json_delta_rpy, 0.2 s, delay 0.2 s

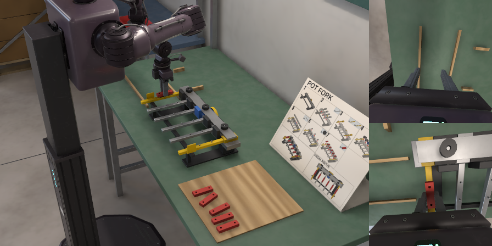R 378 105 95, 0 0 -100, -9 -100 0, 19. L 395 370 149, 0 0 -100, 100 -9 0, 54. Base. Camera -396 -1476 1084, 40 73 -55, 87 -50 -3

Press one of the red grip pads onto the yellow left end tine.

{"right": {"position": {"x": -0.3, "y": 0.6, "z": -5.2}, "grip": 0.00}, "left": {"position": {"x": -0.4, "y": -0.3, "z": 0.3}}}
